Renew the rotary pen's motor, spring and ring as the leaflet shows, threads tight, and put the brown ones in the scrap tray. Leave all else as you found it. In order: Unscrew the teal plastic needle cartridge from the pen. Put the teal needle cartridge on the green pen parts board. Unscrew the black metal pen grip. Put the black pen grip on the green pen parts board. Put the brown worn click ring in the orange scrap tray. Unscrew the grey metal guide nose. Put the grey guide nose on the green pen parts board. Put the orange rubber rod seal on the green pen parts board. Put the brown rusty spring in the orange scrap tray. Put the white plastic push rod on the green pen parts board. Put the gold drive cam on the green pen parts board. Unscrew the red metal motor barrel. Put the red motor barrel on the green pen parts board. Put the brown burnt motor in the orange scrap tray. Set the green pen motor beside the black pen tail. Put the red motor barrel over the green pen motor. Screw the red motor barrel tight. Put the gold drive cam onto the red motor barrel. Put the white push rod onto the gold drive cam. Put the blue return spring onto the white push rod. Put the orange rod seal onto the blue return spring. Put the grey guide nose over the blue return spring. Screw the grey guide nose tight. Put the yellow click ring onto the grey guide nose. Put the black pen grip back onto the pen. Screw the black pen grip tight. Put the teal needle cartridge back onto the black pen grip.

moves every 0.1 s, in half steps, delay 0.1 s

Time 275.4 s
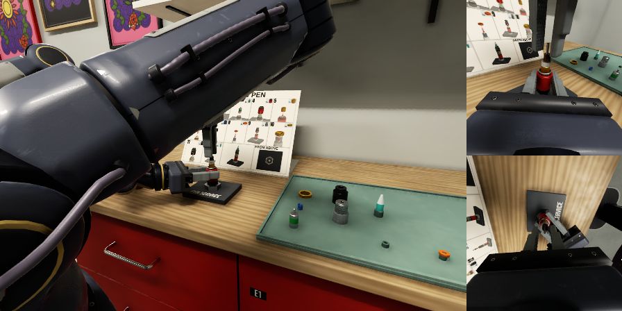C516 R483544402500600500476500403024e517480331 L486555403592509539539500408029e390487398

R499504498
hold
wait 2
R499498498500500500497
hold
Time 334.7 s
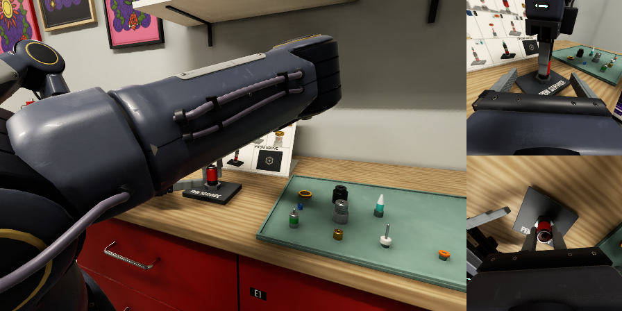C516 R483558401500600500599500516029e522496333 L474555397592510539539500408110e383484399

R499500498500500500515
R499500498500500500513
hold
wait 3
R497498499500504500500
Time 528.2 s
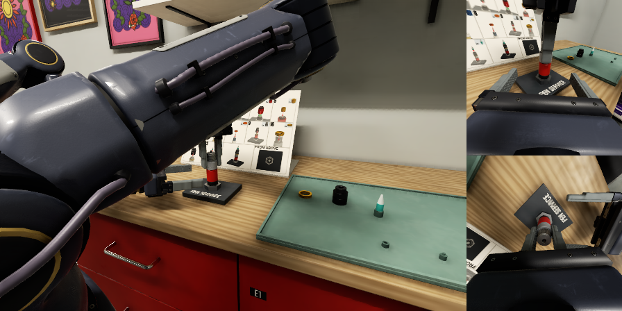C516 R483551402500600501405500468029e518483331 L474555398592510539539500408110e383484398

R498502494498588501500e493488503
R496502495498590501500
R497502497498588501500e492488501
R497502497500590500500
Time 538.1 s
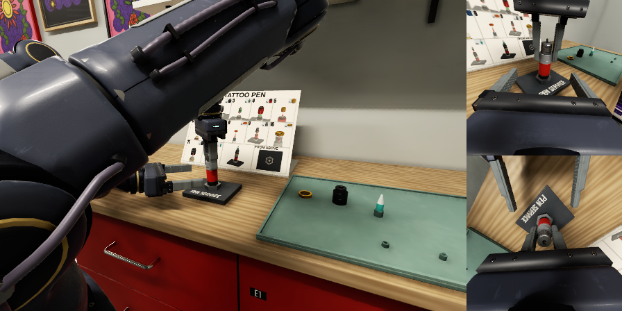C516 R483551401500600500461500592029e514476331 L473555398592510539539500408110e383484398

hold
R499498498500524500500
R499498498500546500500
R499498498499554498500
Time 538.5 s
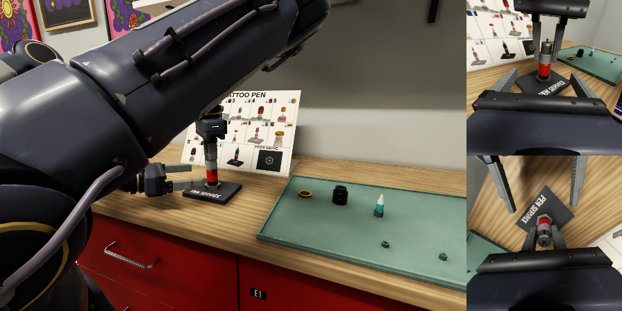C516 R483551401499600500471500596030e513475330 L474555397592510539539500408110e383484398

R499498498500550500500e494494502
R499498498500532500500
hold
hold
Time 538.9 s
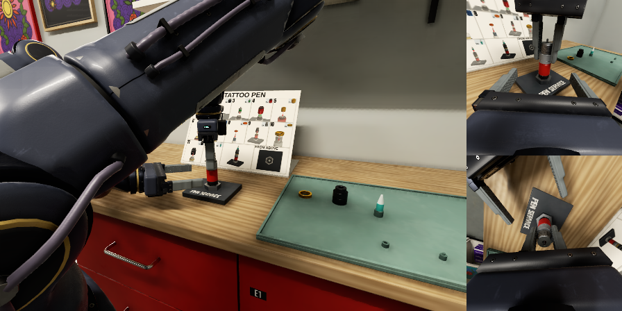C516 R483551401500600500498500600029e512474331 L474555397592510539539500408110e383484398

R501498497500524500500
R501500497500542500500
R499500498499550498500
R499500498499546498500e495496504
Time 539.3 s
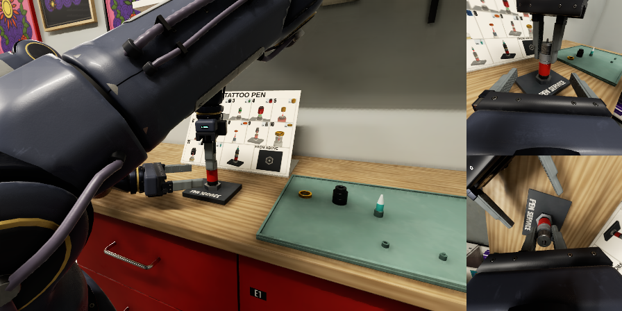C516 R483551401499600500517500599030e511472331 L474555397592510539539500408110e383484398

R499500498500530500500
hold
hold
hold
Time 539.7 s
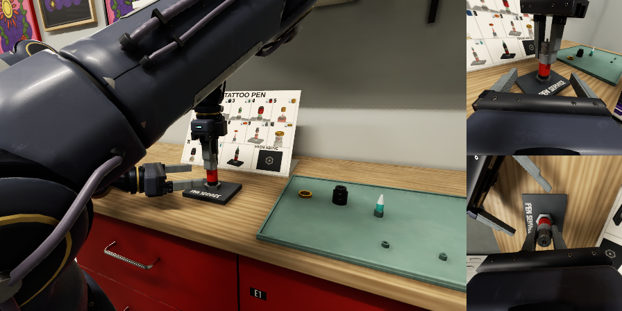C516 R483551401500600500534500594029e511472331 L474555397592510539539500408110e383484399

R498500496500502500517
hold
R498500496500500500500
hold
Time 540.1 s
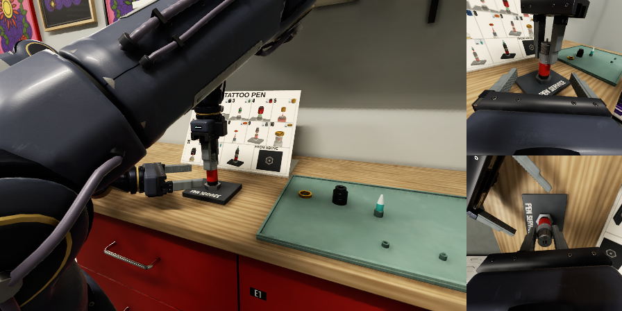C516 R483551401500600500534500594046e511472331 L474555397592510539539500408110e383484399

hold
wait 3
R497490499
R497482499
R499472498
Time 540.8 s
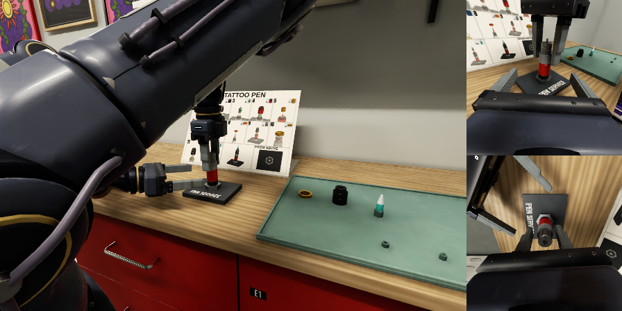C516 R483550401500600500534500594046e511471330 L474555397592510539539500408110e383484399

R501464497
R500456500
R502452499500498500500
R514458496500484500500
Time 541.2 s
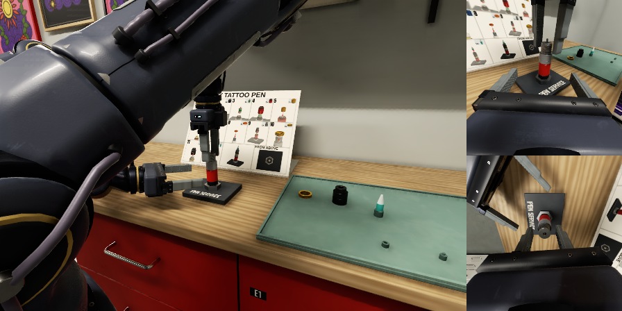C516 R483542401500600500534500594046e509467328 L474555397592510539539500408110e383484399

R531472491500470500500e513504486
R543488488500464500500
R549498488500464500500
R549504488500464500500
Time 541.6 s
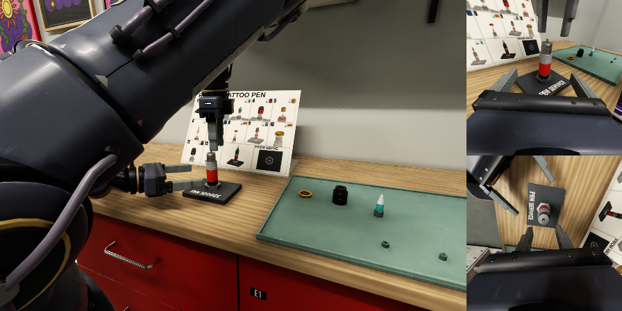C516 R490538400500600500513500599046e513468324 L474555397592510539539500408110e383484398

R551508487499464498500
R550508490499464498500e525518487
R550506490500462500500
R552510489500462500500
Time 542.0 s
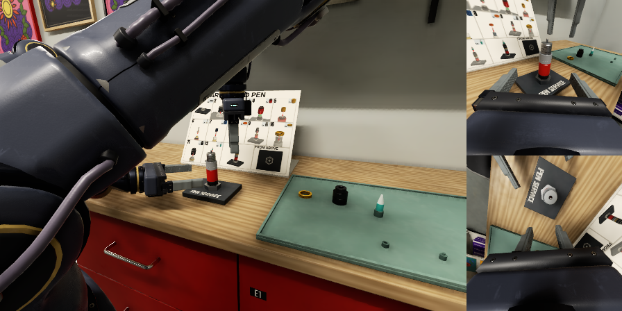C516 R501539398500600500486500599046e518471321 L474554397592510539539500408110e383484399

R554512488500464500500
R552512489500464500500
R549512488500462500500
R547512489502462499500
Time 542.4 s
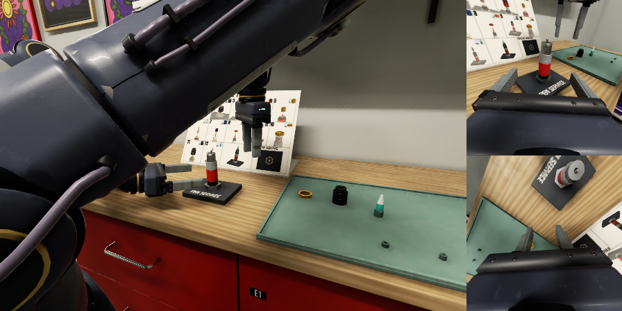C516 R513542396500600500460500591046e522474318 L474555397592510539539500408110e383484399

R546514491502464499504e520524491
R546516491500464500500
R545518490500464500500
R545516490499464498500
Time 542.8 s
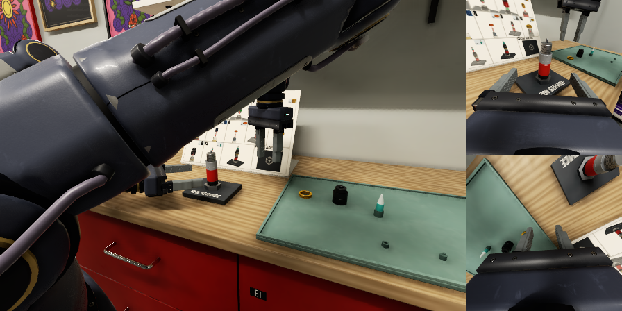C516 R523545394499600500436500577048e526478315 L474555397592510539539500408110e383484399

R547518489499462498500
R544522490500462500500
R543524488500462500500
R539526490502464499500e516530496
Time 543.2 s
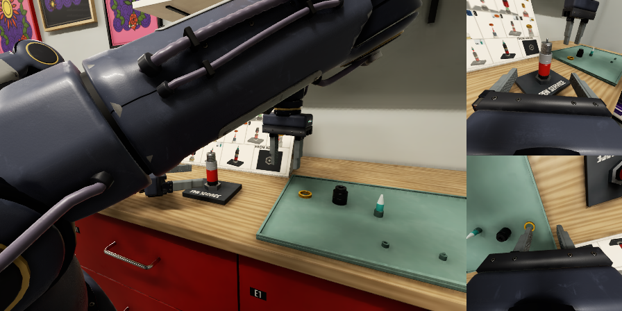C516 R534550392499600500417500556050e529482314 L474555397592510539539500408110e383484399

R539528490502464499503
R536534492500464500500
R527538493499462498500
R519540494499462498495
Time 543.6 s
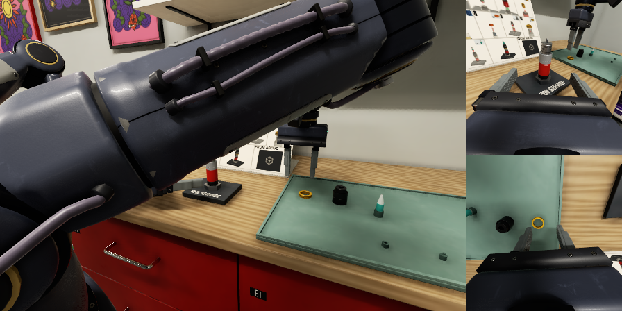C516 R542557390499600500405499532053e531488313 L474555397592510539539500408110e383484399

R509536496500464500500
R506532498502464499500
R501526497502466499505e507526501
R497518499500480500500
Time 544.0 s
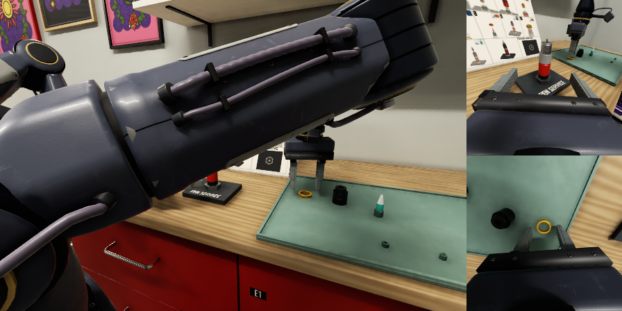C516 R544565390500600500400500505048e533493313 L474555397592510539539500408110e383484398

R497514499
hold
hold
hold
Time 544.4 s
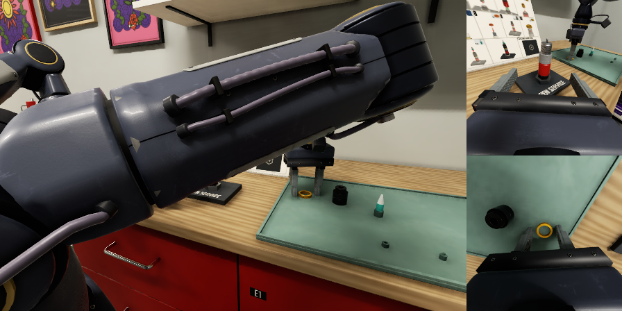C516 R544568390500600500400500499048e533495313 L474555397592510539539500408110e383484398

R497498499
hold
R496498500
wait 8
R499498498500498500496
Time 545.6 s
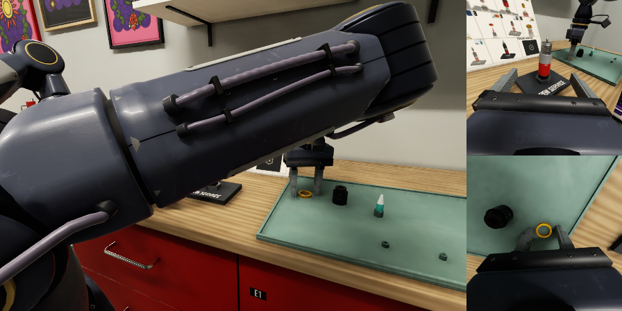C516 R544568390500600500400500499048e533495313 L474555397592510539539500408110e383484398

hold
R498498496500500500496
hold
R497498499
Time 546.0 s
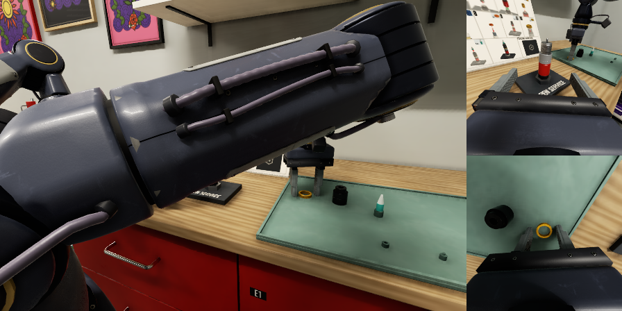C516 R544568390500600500400500498044e533495313 L474555397592510539539500408110e383484398

R497498499500500500496
hold
R497498499500500500496
R497498499501500497496
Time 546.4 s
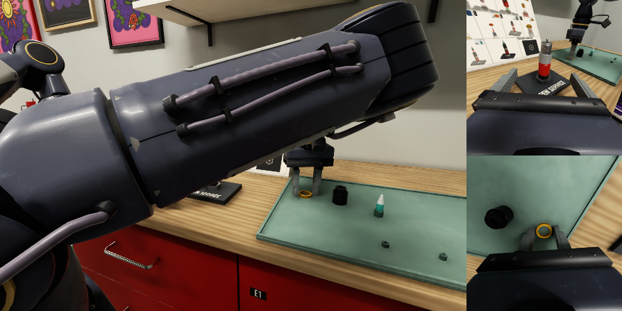C516 R544568390499600500400499498040e533495313 L474555397592510539539500408110e383484398

hold
R499498498500500500496
hold
R497498499500500500496
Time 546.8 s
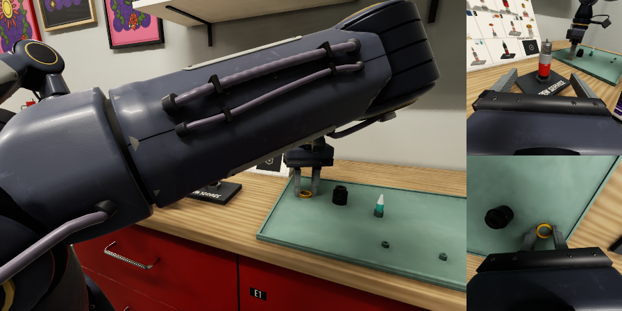C516 R544568390500600500400500498033e533495313 L474555397592510539539500408110e383484398

hold
R497498499500500500496
R499498498500500500505
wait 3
R497490499
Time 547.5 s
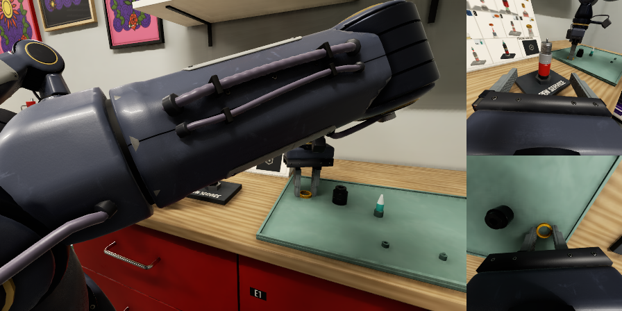C516 R544568390500600500400500498032e533495313 L474555397592510539539500408110e383484398

R497480499500498500500
R496470500500484500500
R494466500500468500500
R486456502500462500500
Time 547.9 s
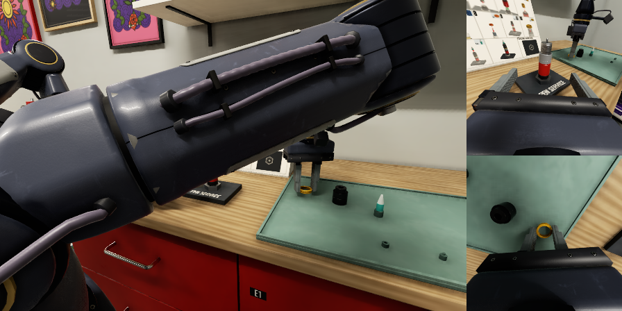C516 R544563390500600500401500486032e533492313 L474555397592510539539500408110e383484398

R479450502500462500500
R471452503500460500500e496486502
R466454506500460500500
R460458504500462500500
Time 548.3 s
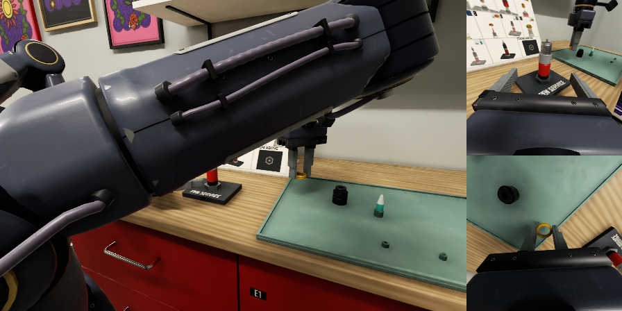C516 R538553391500600500409500458032e532488313 L474554397592510539539500408110e383484399

R458460503500460500500
R455462506500460500500
R452466509500460500500
R449472508500462500500e490496513
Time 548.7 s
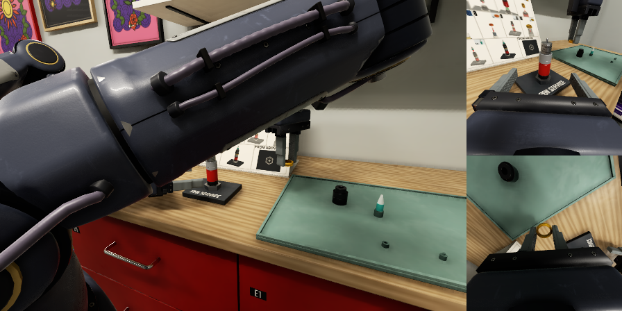C516 R529545392500600500425500434032e529484314 L474555397592510539539500408110e383484399

R449474508500462500500
R447474509500460500500
R447474509500460500500
R446480510500460500500
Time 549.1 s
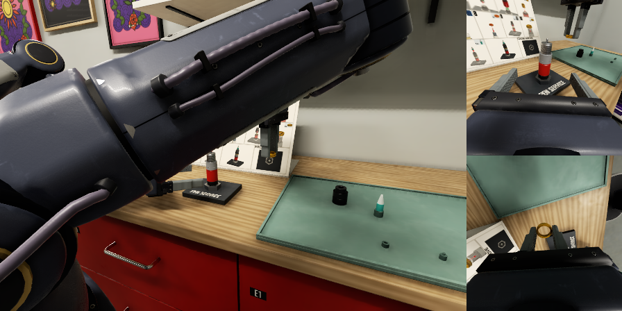C516 R518540394500600500447500415032e527482316 L474554397592510539539500408110e383484398

R445482508500460500500e491502521
R445484508500462500500
R447486509500462500500
R445488508500460500500
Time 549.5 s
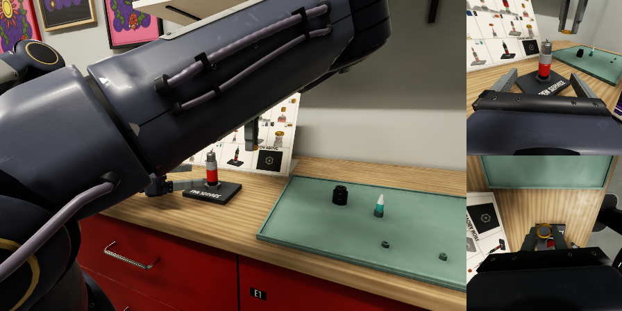C516 R507537397500600500474500403032e525482320 L474555397592510539539500408110e383484399

R447488507500462500500
R445490508501460502500
R444492511501460502500e486508528
R441494510500460500500
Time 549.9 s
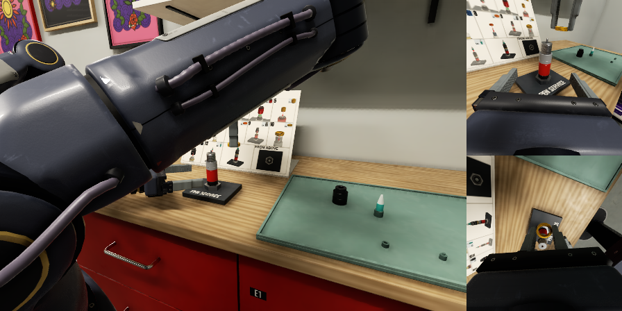C516 R496535399500600500503500400032e522482325 L474555397592510539539500408110e383484399

R442498507500460500500
R448502507500462500500
R456506508500462500500e489514524
R472514505502462499500
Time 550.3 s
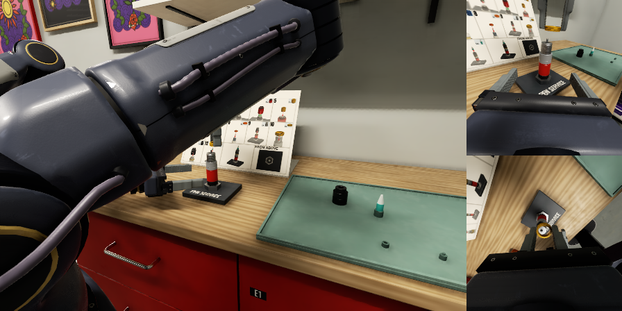C516 R485536401500600500532500405032e519483330 L474555397592510539539500408110e383484399

R486520502502462499500
R496518500500476500500
R497512499
hold
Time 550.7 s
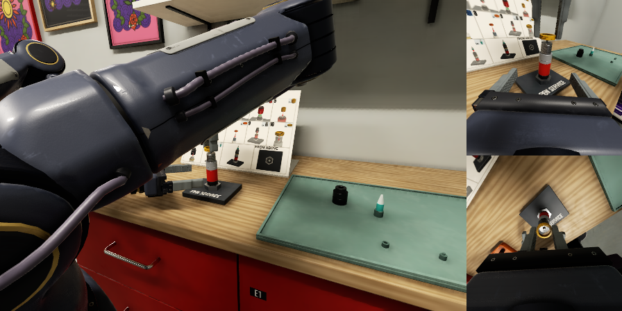C516 R483540401500600500549500413032e519485332 L474555397592510539539500408110e383484399

hold
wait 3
R501498497
hold
hold
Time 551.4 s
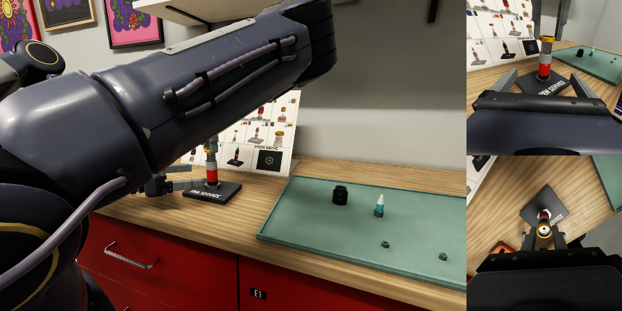C516 R483540401500600500548500412032e519485331 L474555397592510539539500408110e383484399

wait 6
R497500499
hold
R499502498
R500502500
hold
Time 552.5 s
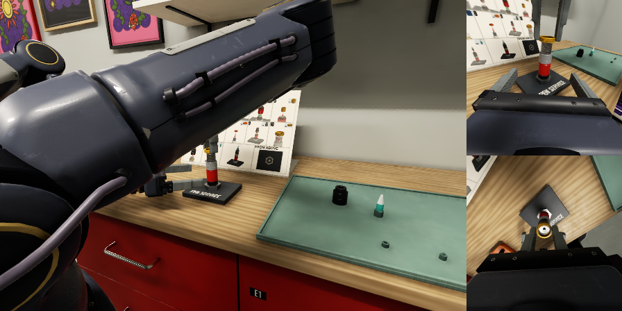C516 R483540401500600500548500412032e519486332 L474555397592510539539500408110e383484399

hold
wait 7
R498500496
hold
R498502496
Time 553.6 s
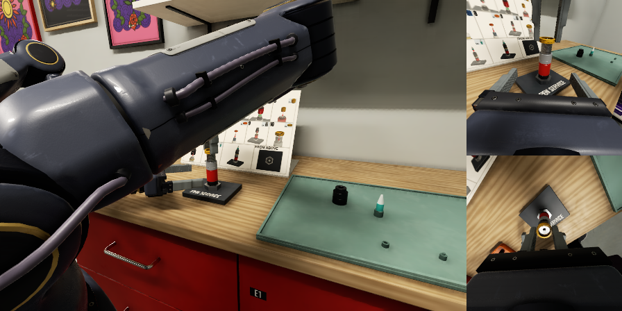C516 R483541401500600500548500412032e519486332 L474555397592510539539500408110e383484399

R499502498
R499504498
hold
R497502499
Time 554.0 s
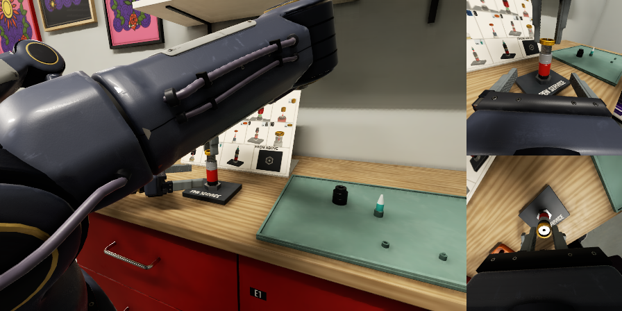C516 R483541401500600500548500412032e519486332 L474555397592510539539500408110e383484399

hold
hold
R499498498
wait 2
R499500498
R499502498
R499506498
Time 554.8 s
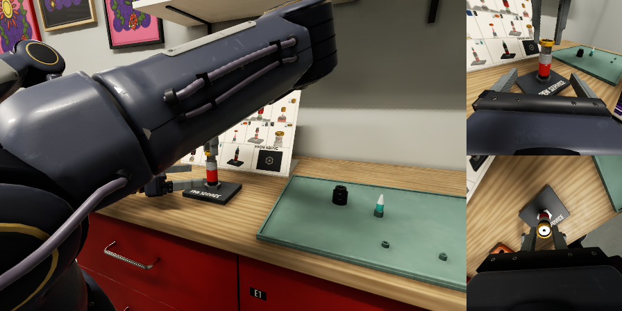C516 R483542401500600500548500412032e519486332 L474555397592510539539500408110e383484399

R499510498
R499510498e502514504
R499508498
R499508498
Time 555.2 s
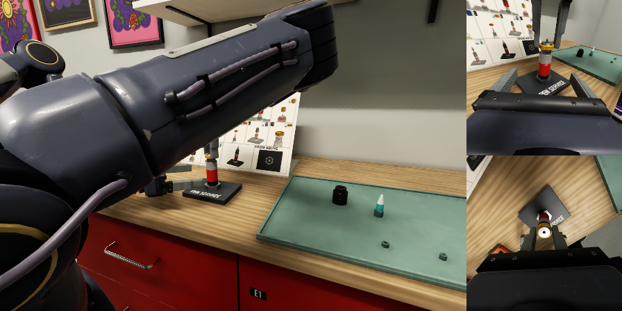C516 R483544401500600500548500412032e520488332 L474555398592510539539500408110e383484398

R497508499
R499508498
R499506498
hold
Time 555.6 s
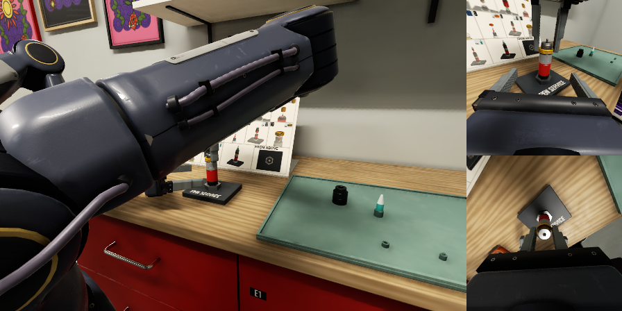C516 R483546401500600500548500412032e520489332 L474555397592510539539500408110e383484398

hold
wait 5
R499498498500500500514
R499498498500500500516
hold
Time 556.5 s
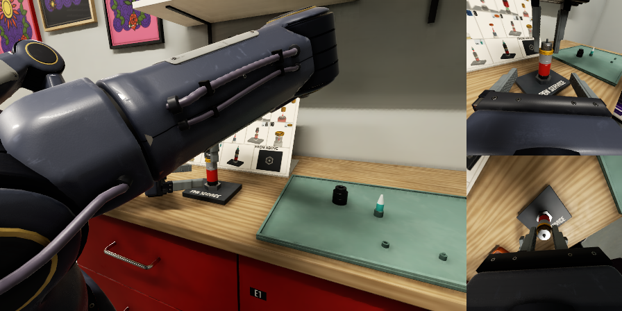C516 R483546401500600500548500412036e520489332 L474555397592510539539500408110e383484398

hold
hold
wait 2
R497486499
R497472499
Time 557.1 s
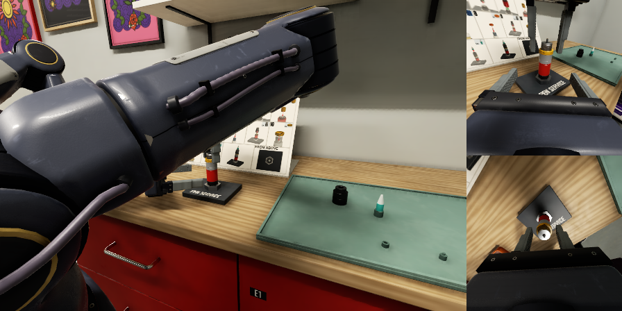C516 R483546401500600500548500412048e520489332 L474555397592510539539500408110e383484398

R498456501
R504448498
R532460489e508488484
R565482479
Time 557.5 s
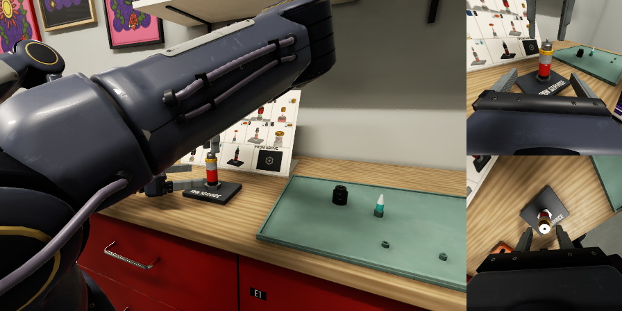C516 R484537401500600500548500413048e519484330 L473555397592509539539500408110e383484399

R584498473
R584504473e532506456
R582506472
R582506472
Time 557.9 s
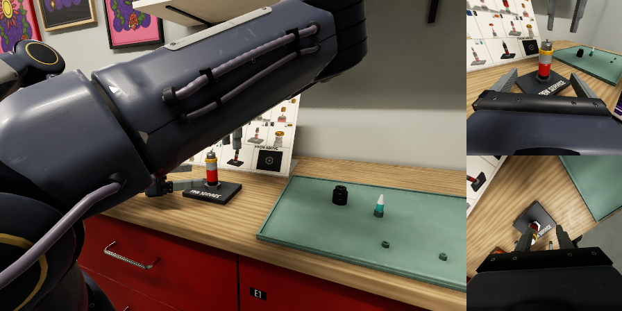C516 R502537396500600500548500412048e526485320 L474555397592510539539500408110e383484398

R579506476e523510467
R580508479
R582512478
R578514478
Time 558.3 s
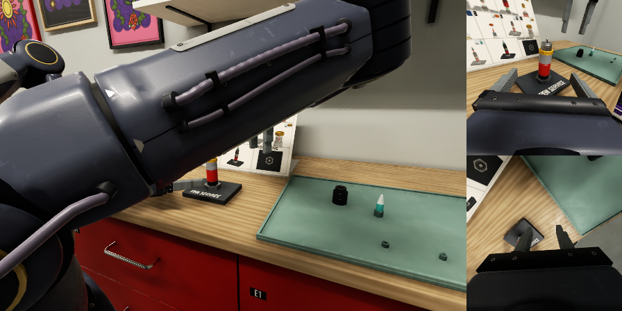C516 R519539391500600500548500412048e531486313 L474555397592510539539500408110e383484399

R579516476e518518475
R579518477
R579520477
R579522477
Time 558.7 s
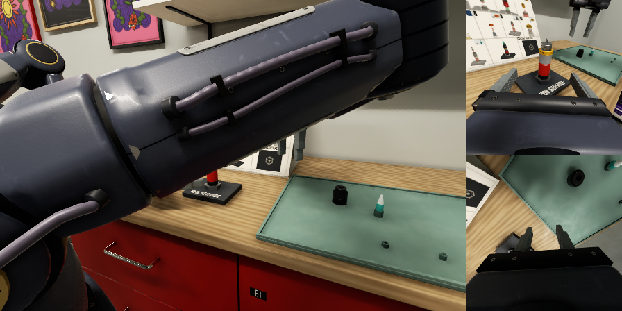C516 R537543387500600500548500412048e534490308 L474555397592510539539500408110e383484399

R578524478e511524489
R576528479
R569536479
R561544481
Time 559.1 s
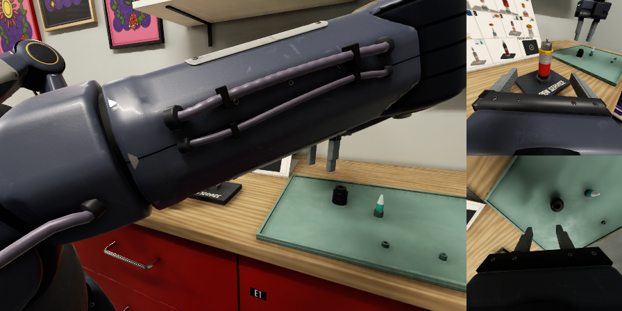C516 R554549382499600500548500412048e536494306 L474555397592510539539500408110e383484399

R541554485
R520556491e508536499
R505552496
R499544498
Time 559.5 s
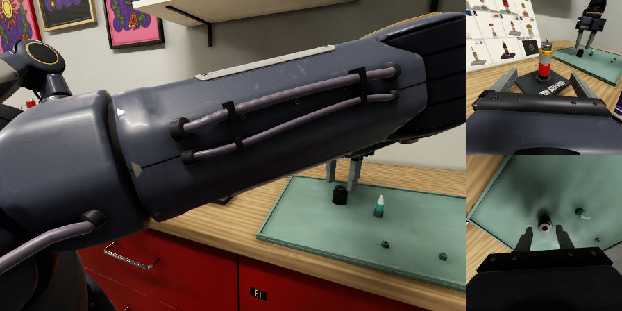C516 R562560380499600500548500412048e538501305 L474555397592510539539500408110e383484399

R497534499
R497520499
R497508499
hold
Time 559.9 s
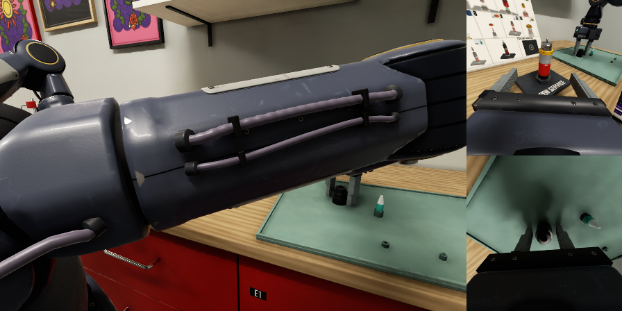C516 R562567380500600500548500412048e538503305 L474555397592510539539500408110e383484399

R497498499
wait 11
R496498500500500500490
R494498500500500500460
R495498498500500500460
